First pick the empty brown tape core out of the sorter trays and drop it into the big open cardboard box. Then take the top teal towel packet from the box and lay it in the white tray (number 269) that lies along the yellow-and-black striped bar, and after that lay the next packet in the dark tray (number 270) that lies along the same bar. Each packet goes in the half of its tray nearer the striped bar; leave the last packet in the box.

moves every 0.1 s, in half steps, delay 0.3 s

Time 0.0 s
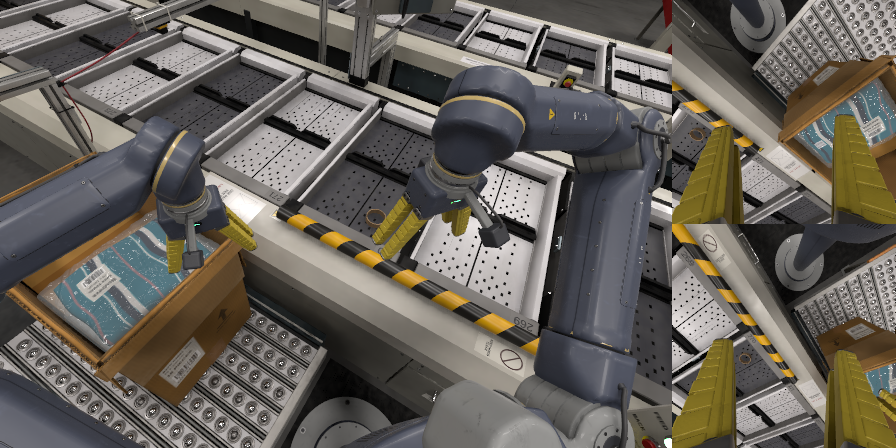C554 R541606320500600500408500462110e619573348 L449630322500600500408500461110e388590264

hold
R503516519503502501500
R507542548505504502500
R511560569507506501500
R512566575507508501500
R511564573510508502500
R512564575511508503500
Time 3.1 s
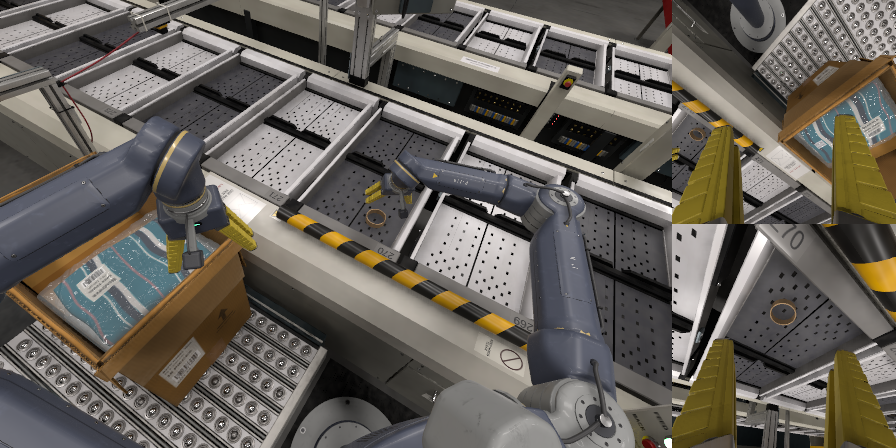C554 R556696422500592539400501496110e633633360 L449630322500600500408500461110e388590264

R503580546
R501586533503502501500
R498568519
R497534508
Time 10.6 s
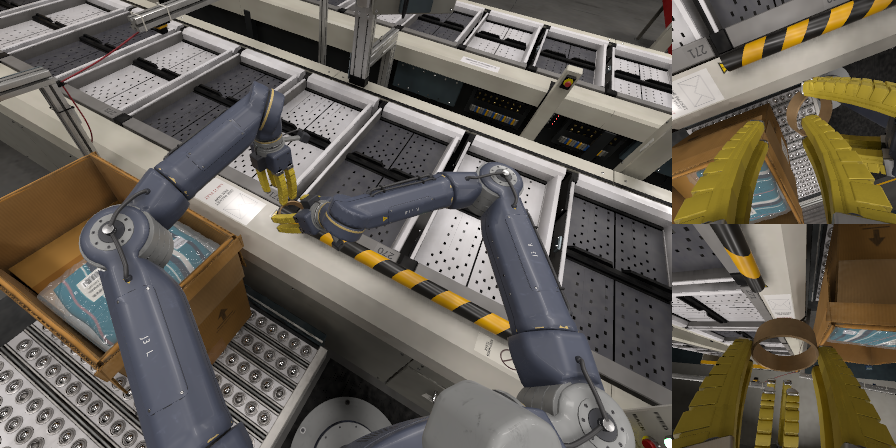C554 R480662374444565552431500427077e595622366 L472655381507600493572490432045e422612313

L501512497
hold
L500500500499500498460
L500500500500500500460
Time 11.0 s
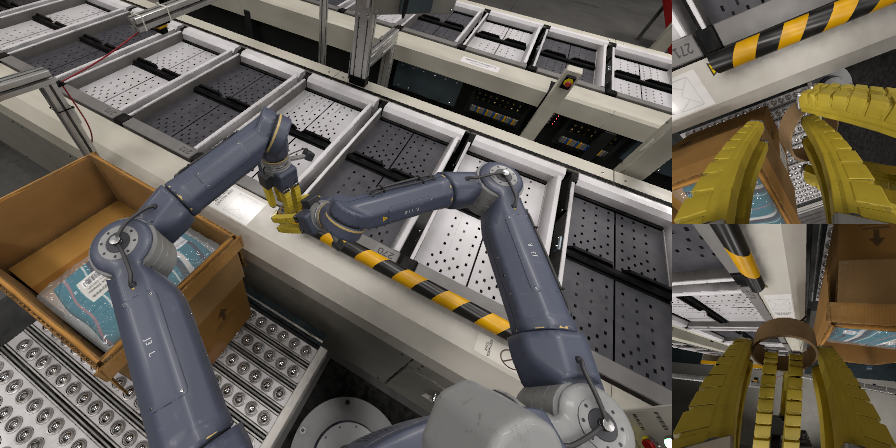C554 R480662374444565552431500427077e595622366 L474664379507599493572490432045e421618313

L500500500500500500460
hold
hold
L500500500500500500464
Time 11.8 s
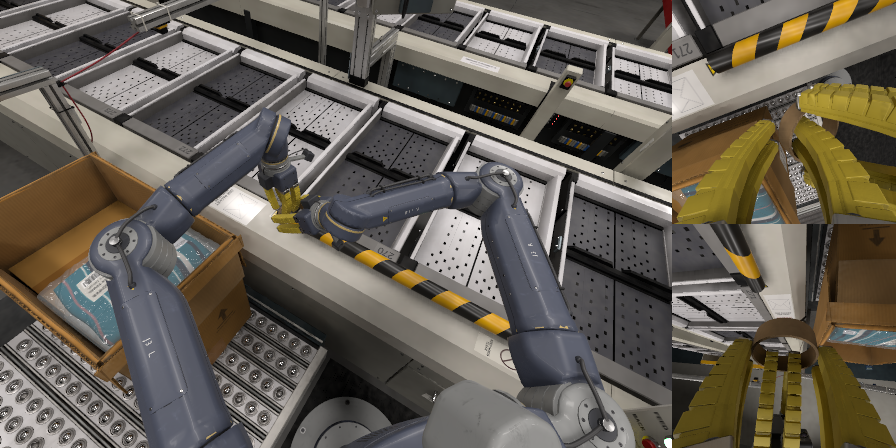C554 R480662374444565552431500427077e595622366 L474664379508599493572490432010e421618313

hold
hold
R498502501500500500500
hold
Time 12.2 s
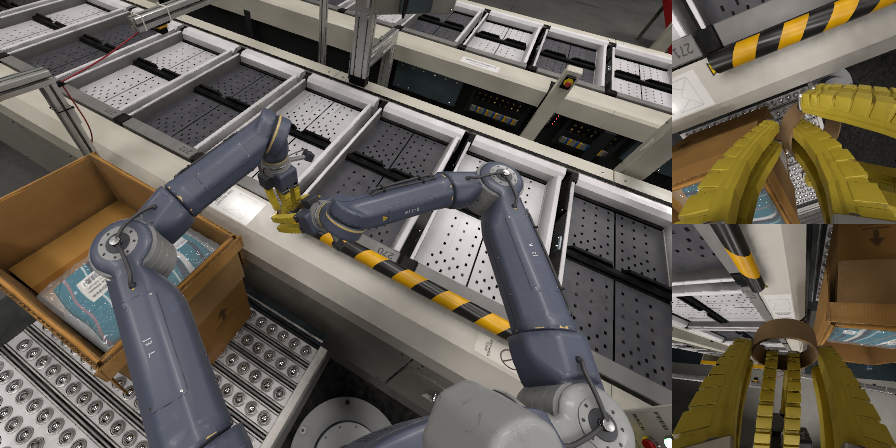C554 R480661374444564552431500427077e596622366 L474664379507600493572490432006e421618313

hold
R500502500500500500534
R500500500
hold
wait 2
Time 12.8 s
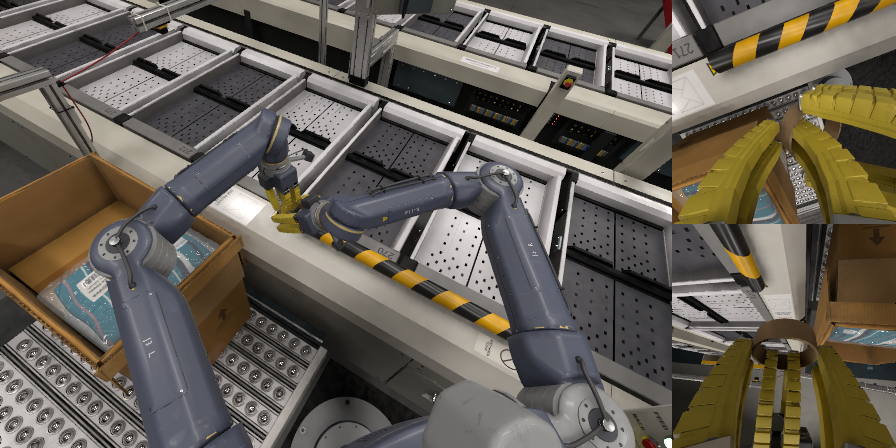C554 R480661373445565553431500428076e595622366 L474664379507600493573490432005e421618313

R504498498 L495500503
R517486485 L465494516
R531476473 L433488528
R536472474496506505500 L409486524504498503500
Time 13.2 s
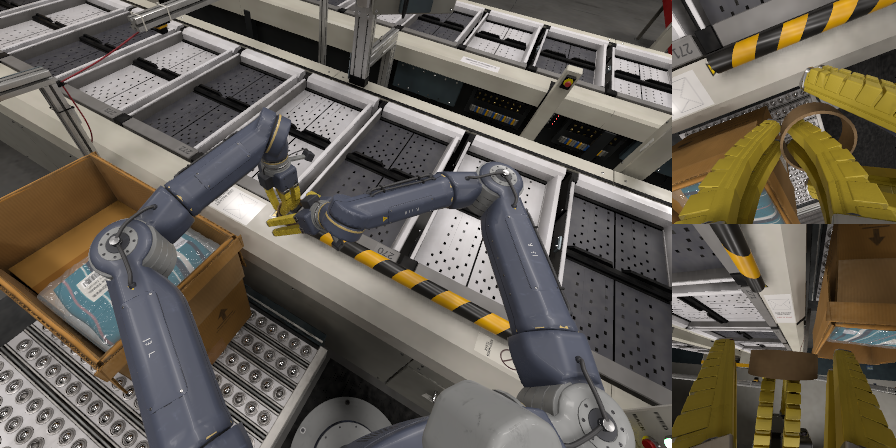C554 R480661373444565552431500427110e595622366 L474664379508599493572490432003e421618313

R532478488491512509500 L401492509505496506500
R526482502487516514500 L393498493509494509500
R522486509481518516500 L385502483510494511500
R519488515480522517500e522526500 L385504478510494511500e436504445
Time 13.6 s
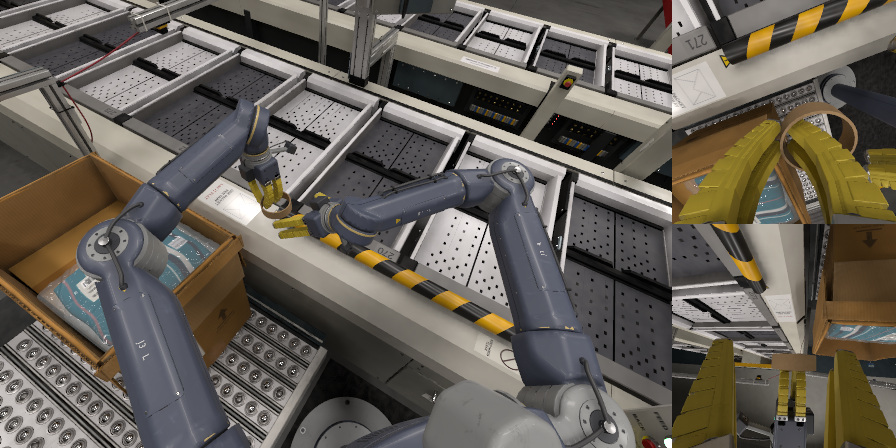C554 R486656369444564553428496430110e601619366 L457662383506600494573492432003e416615309

R518486518479524515500e516524501 L387502477510494511500e440506445
R512482514478524514500e509512500 L387504477510494511500e446506444
R509476509475524513500 L384502477510494511500
R506472503474522511500 L386502476509492509500
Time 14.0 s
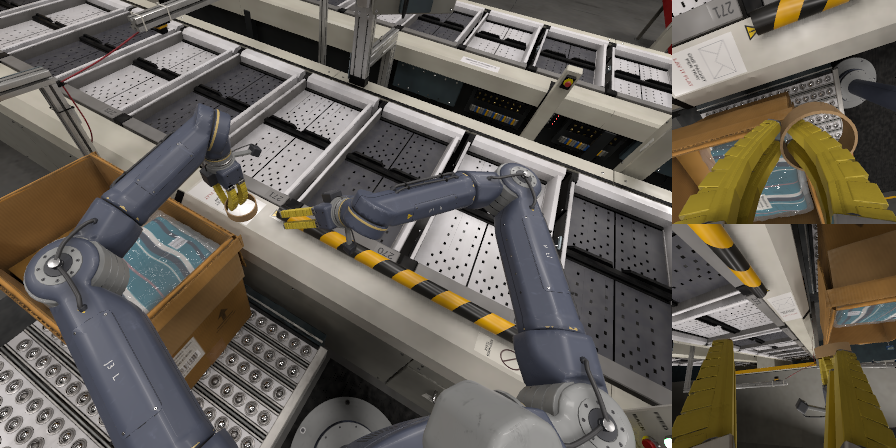C554 R491653372445565552421478443110e606623366 L434662379499600502576502436003e403615298

R505468502474522511500 L387502477509492509500
R503464496473522509500 L387504477508494512500
R502460495471522506500 L387504477508494512500
R501456493469522505500 L384502477510494511500
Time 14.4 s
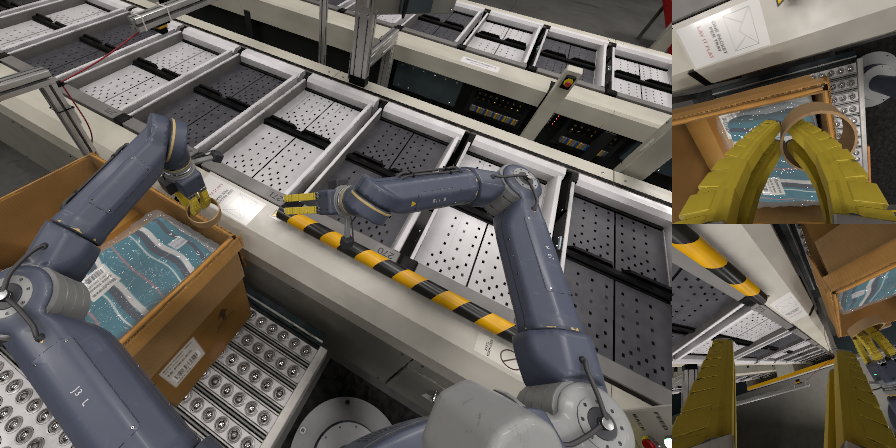C554 R492648373447569549416462462110e606622366 L410663374493599509579511440003e393616286

R500454491470522507500 L387502477510492511500
R499456489470520507500 L387502477510494511500
R497456490471520504500 L388502479510494511500
R497456490471520504500 L384502477510494511500
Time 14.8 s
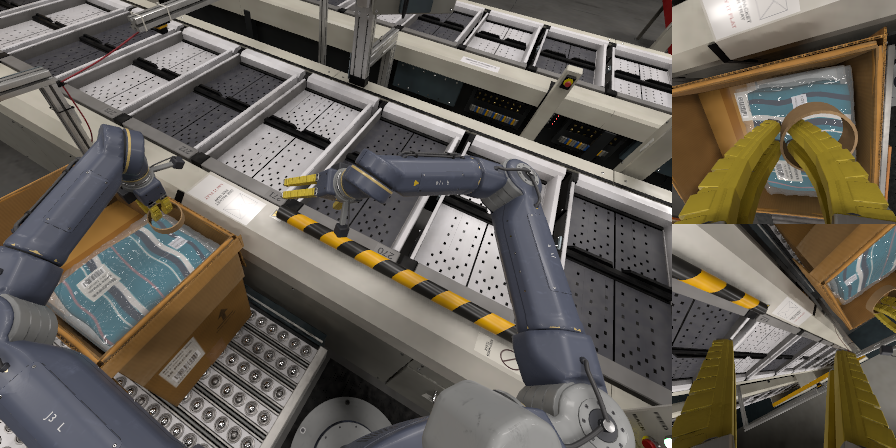C554 R493639371451577541413452486110e602617366 L386663369485598514581521445003e386617276

R496454488471520504500e478484498 L387504477510494511500
R500456491469522505500 L388508479510494511500
R497456490470522507500 L389516485510494511500
R497456490471520506500 L391524489510496511500
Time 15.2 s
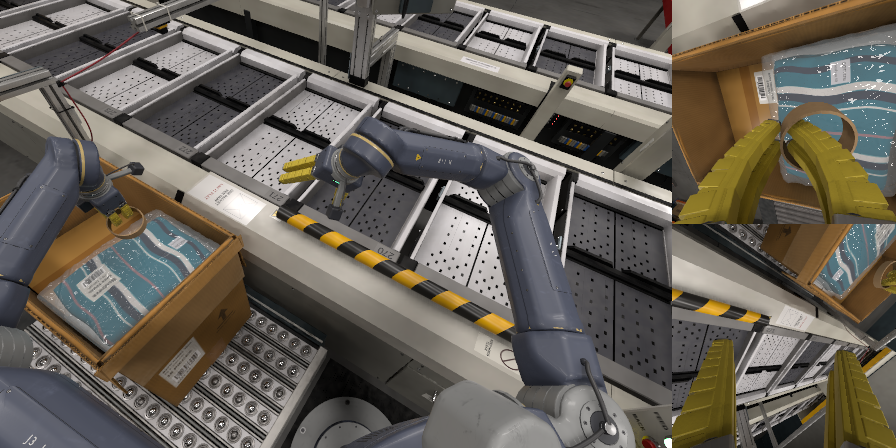C554 R492630369453583531415449509110e598613365 L363664364478595520581530450003e382619267

R500456491471520506500 L393530494510496511500
R499456489469520505500 L398540499510498511500
R497456490469520505500 L402550506510498511500
R497456490471520504500 L404556511507500510500
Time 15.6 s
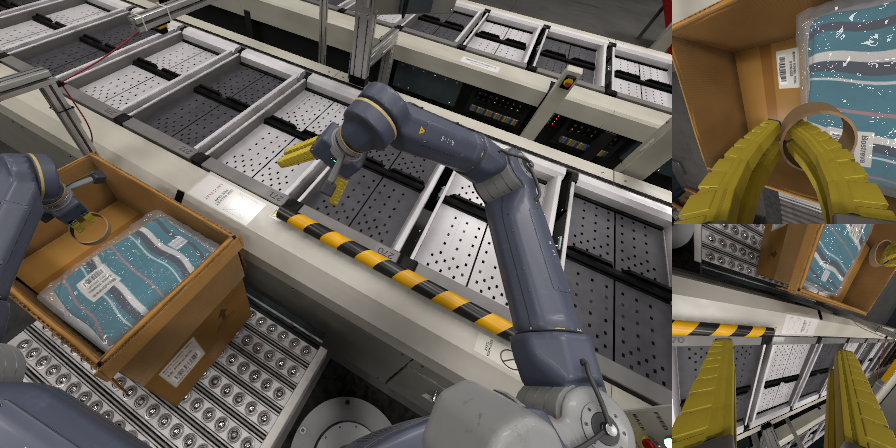C554 R492620367454586520420450533110e595609365 L340669362471592525581538455003e380623264

R498454492471522506500 L410556513506500508540
R499456489470522507500e481494498 L442536510505500506540
R497456490470520507500e481498498 L479514504503500505540
R499456489469520505500e483494498 L499500503502500504540
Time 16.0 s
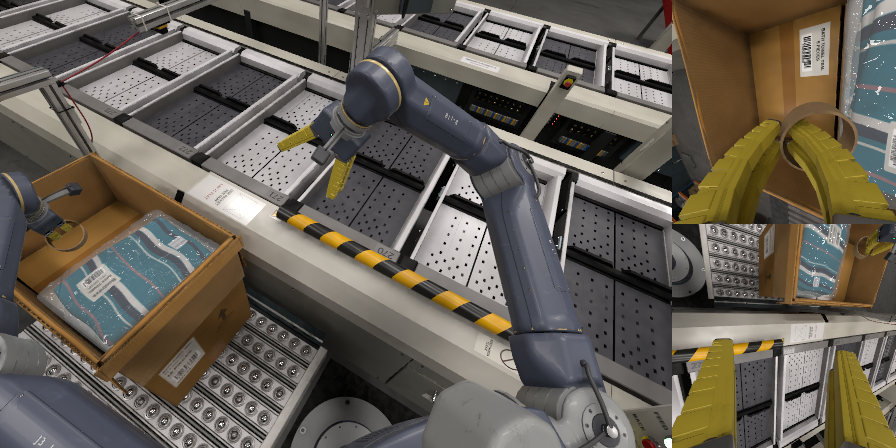C554 R492611365453588507428457555110e592606364 L320679363466589529579544457003e383630271

R500458491473518505500e485492497 L501500502501500502540
R499474494483512502500 L501500502500500500540
L501500502500500500540
L501500502500500500537
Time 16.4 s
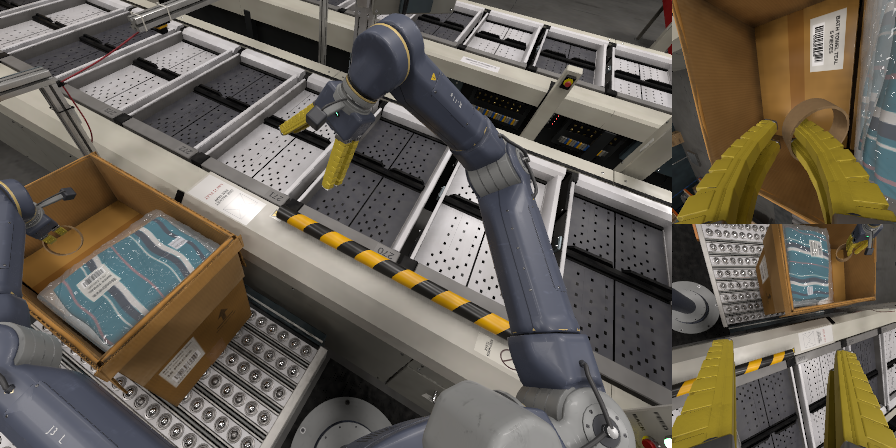C554 R491602363450586496439468573110e588605363 L317681363464588531578546458026e383631272

hold
hold
hold
R498484496488508504500 L532480488500500500508
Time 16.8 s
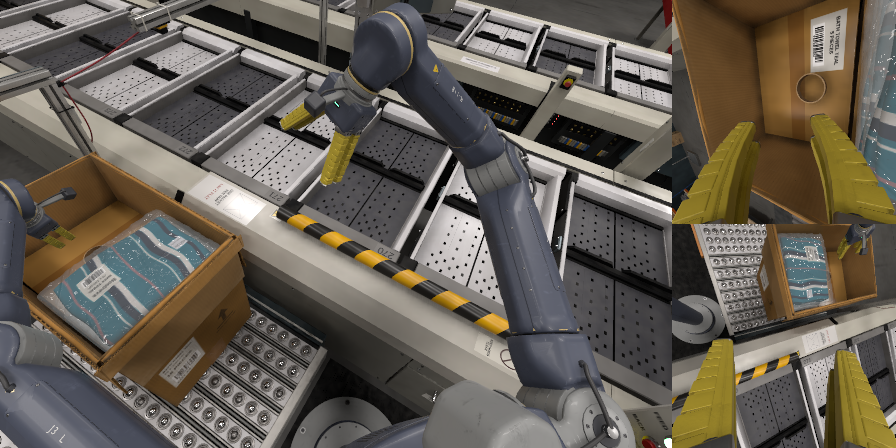C554 R491601363449586494441470575110e588604363 L317681363464588530578546457077e383631272

R496466493478516505500 L563460474500500500516
R499456489471520506500 L583448464e464482417
R499456489471520506500 L585454465499500498506
R497472495479514504500 L587462468498500496500
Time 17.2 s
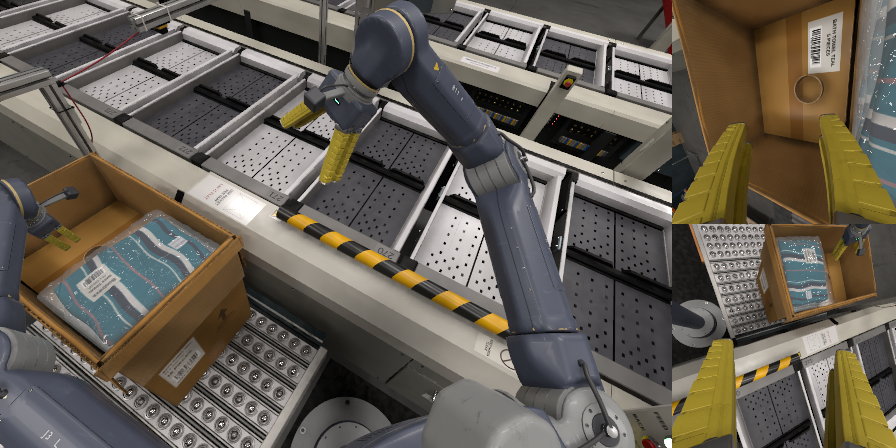C554 R491597362447585490446475580110e587604363 L323677361464588531578547458094e380629264

R498486496 L593470466497502495503
L596484468496502493500
L599496469496502493500
L602508470494502492500
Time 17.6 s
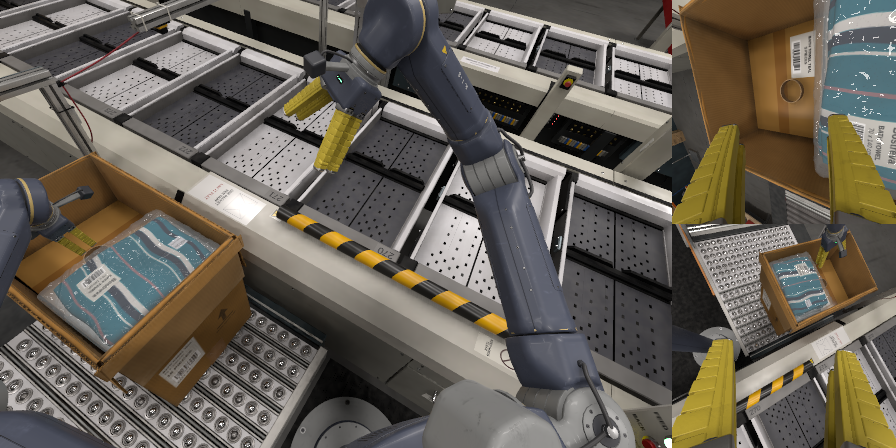C554 R491591360444581484455486588110e585603363 L341669354464588531578546457103e375626252

L603512469494504492504
L604516471493504490500
L604516471494504489503
L602516472494504489500
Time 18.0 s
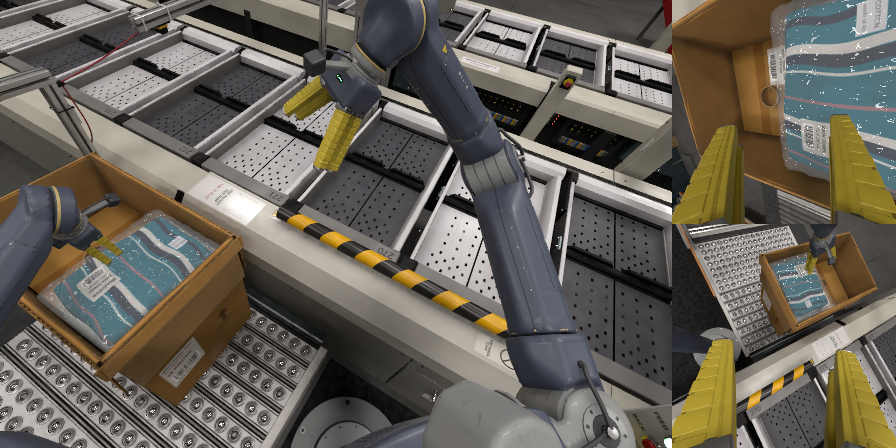C554 R491591361444581484454486588110e585603363 L362669348468590529579542455107e374626246

L600516471494502492500
L570512479495502494500
L531506491
hold
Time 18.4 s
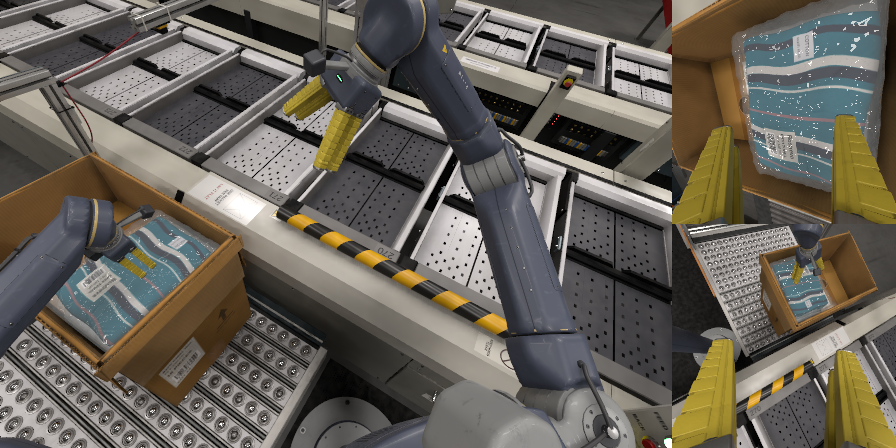C554 R491591361444581484454486588110e585603363 L383672342474593527580536452110e374626244

hold
L498534496
L494568492
L489588488
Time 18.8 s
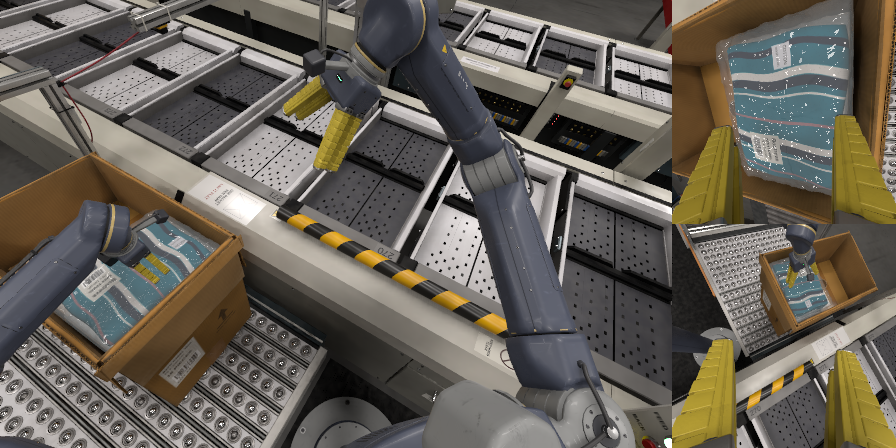C554 R491591361444581484454486588110e585603363 L387673341476594526580534451110e374626245

L490586489
L493584490
L495580494
L493560499
